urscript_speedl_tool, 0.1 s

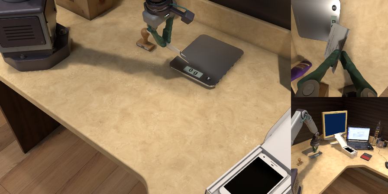R 48 554 740, 13 98 14, -72 19 -67, 1. Camera 693, 0 73 68, 100 1 0

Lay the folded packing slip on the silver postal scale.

speedl(in_tool([0.090, -0.204, 0.085, 0.25, -0.07, -0.24]), a=5)
rq_move(254)
